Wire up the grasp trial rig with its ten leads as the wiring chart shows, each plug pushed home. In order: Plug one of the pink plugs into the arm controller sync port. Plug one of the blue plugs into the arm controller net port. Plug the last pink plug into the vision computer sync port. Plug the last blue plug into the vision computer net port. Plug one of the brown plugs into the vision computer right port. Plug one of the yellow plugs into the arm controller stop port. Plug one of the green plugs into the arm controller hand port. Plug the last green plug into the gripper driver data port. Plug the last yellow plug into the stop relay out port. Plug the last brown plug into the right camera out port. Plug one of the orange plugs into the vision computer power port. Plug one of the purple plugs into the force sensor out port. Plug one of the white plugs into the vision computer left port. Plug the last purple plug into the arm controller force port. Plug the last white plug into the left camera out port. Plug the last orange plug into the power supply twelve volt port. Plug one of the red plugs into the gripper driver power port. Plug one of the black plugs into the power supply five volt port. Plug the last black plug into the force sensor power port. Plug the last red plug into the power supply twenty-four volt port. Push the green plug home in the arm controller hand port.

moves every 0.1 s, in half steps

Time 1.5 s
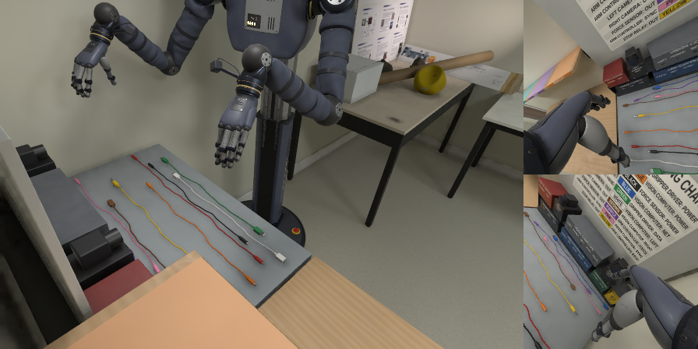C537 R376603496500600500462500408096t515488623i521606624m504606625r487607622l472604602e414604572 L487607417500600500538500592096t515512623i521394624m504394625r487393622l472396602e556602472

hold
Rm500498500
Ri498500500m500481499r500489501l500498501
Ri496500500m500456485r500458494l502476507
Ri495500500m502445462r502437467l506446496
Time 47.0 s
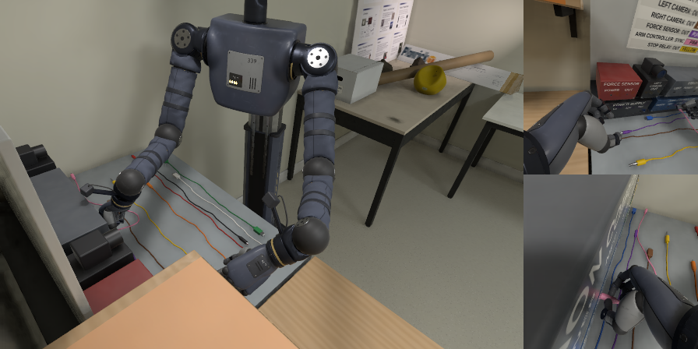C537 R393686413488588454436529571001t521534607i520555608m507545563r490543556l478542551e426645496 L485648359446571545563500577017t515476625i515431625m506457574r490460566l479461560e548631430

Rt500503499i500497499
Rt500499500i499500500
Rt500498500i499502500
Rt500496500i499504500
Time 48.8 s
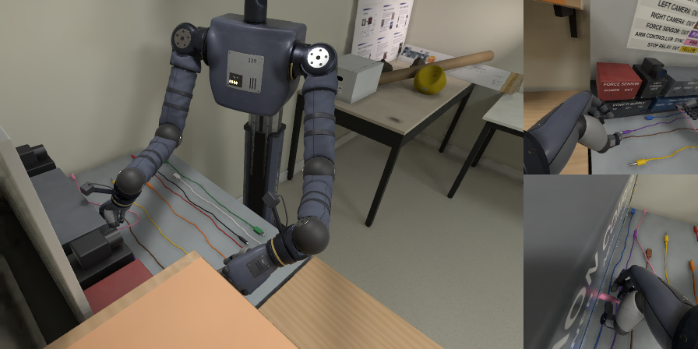C537 R394685413488588454436529571011t518529607i518565608m507544574r490540566l479539559e426645496 L485648359446571545563500577017t515476625i515431625m506457574r490460566l479461560e548631430

R508480510500498500500
R513478512501498502500
R518476511502496507500
R521474508505494512500
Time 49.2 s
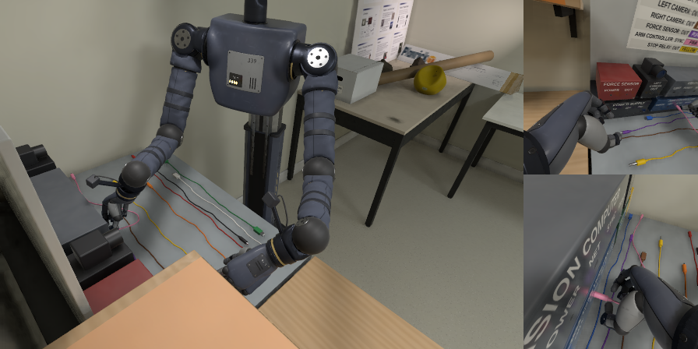C537 R397680415486588454433526570011t518529607i518565608m507544574r490540566l479539560e426646498 L485648359446571545563500577017t515476625i515431625m506457574r490460566l479461560e548631430

R521472508505494514500
R519474505505494514500
R515480504505496512500
R512486501504496509500
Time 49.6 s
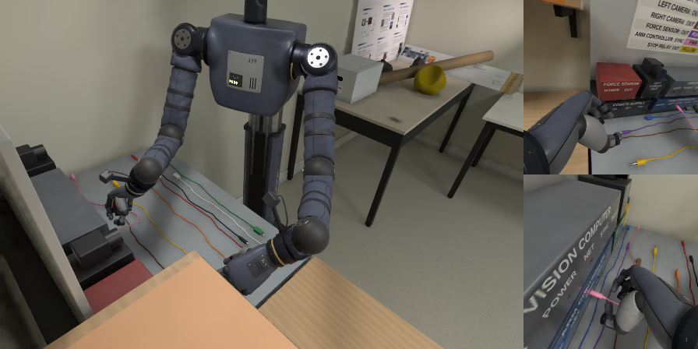C537 R400675417480588457429517568011t518529607i518565608m507544574r490540566l479539560e427647498 L485648359446571545563500577017t515476625i515431625m506457574r490460566l479461560e548631430

R510490501e494498500
R506496502501498502500
hold
R499500502500500500500
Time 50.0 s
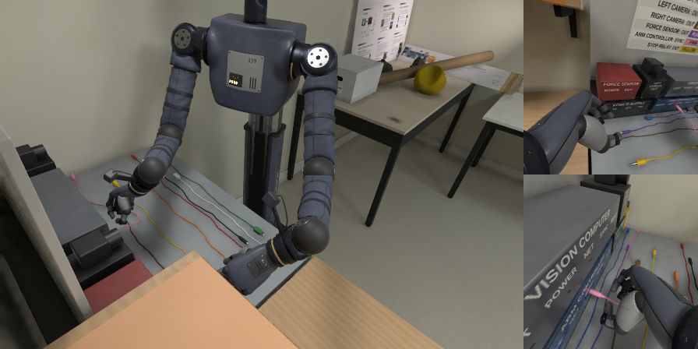C537 R401674417479588457427515567011t518529607i518565608m507544574r490540566l479539560e426646498 L485648359446571545563500577017t515476625i515431625m506457574r490460566l479461560e548631430

hold
B500500501
B500500509
B500500525
